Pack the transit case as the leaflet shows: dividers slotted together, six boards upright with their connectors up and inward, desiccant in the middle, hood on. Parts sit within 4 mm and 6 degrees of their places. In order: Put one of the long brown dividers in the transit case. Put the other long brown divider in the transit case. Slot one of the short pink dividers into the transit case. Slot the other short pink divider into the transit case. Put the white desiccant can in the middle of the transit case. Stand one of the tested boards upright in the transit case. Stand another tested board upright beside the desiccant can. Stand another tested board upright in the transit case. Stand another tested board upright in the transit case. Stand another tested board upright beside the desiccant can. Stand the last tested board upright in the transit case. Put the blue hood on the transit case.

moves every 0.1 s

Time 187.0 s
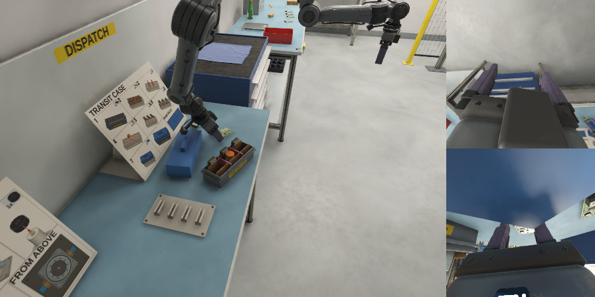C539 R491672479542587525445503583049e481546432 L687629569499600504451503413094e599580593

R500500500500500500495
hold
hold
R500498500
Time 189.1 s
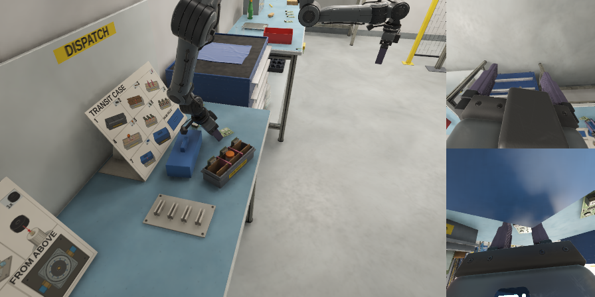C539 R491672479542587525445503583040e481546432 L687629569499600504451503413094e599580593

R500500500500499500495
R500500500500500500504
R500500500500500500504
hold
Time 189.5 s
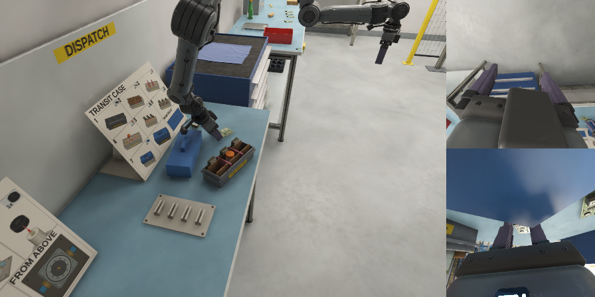C539 R491672479542587525444503583035e481546432 L687629569499600504451503413094e599580593

hold
hold
R500500500500500500504
hold
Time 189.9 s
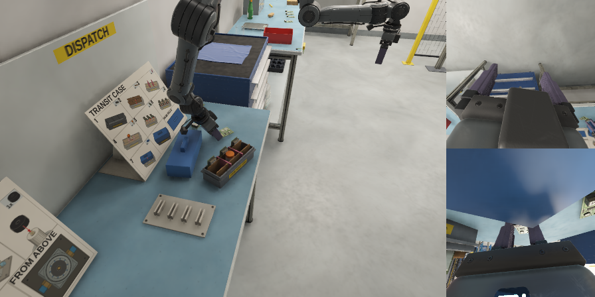C539 R491672479542587525444503583030e481546432 L687629569499600504451503413094e599580593

hold
hold
R500494500
R500488501e501492493
R500481500
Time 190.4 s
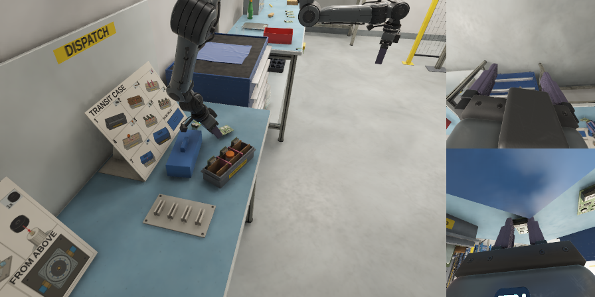C539 R491669479542587525444503583030e481544431 L687629569499600504451503413094e599580593

R500479500
R500486500
hold
R501499501
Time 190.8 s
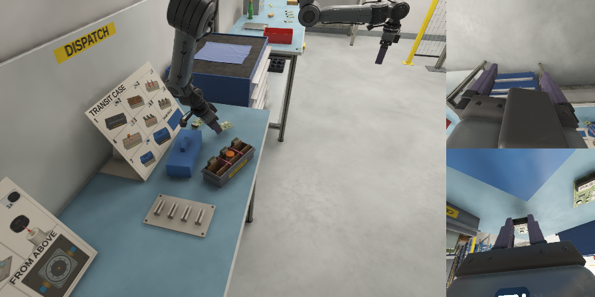C539 R491664479542587525444503583030e480540428 L687629569499600504451503413094e599580593

hold
hold
hold
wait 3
R501491495498495504500
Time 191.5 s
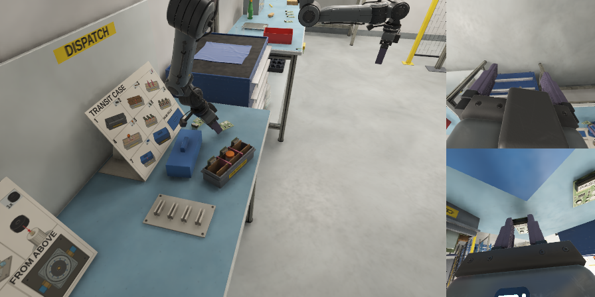C539 R491663480541588526443502582030e480540428 L687629569499600504451503413094e599580593

R502482491495489507500
R503478487493486508500
R503478490493486507500
R504478490493487507500
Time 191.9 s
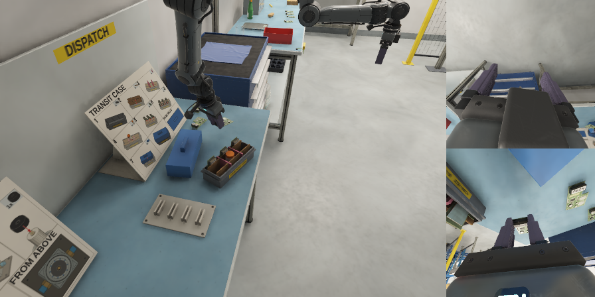C539 R493653475526594522428503569030e480527421 L687629569499600504451503413094e599580593

R504478489493487507500
R504479489492487506500
R504480489492486506500
R504485489492486505500
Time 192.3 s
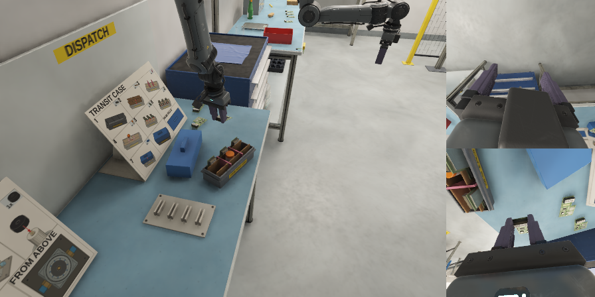C539 R495643470513598515415503552030e478515418 L687629569499600504451503413094e599580593

R504490489491487505500
R504493490491487504500
R504493489491486504500
R504493488490486504500
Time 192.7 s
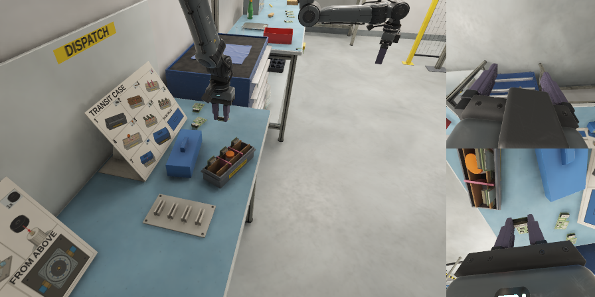C539 R498640465504600502405503532030e478513417 L687629569499600504451503413094e599580593

R505492489490486503500
R505492489490486502500
R504493488490487502500
R505493489490487501500
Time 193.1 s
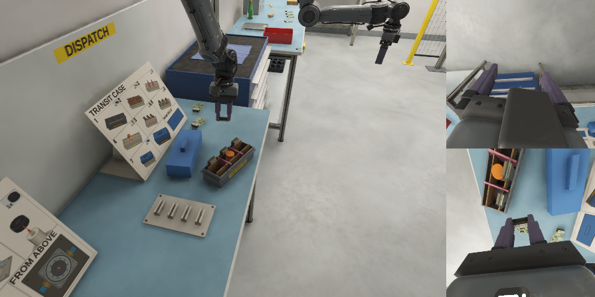C539 R501636461502599488401504511030e478513417 L687629569499600504451503413094e599580593

R506492489490486500500
R507491488490486500500
R507491488489486499500
R507492489489486499500
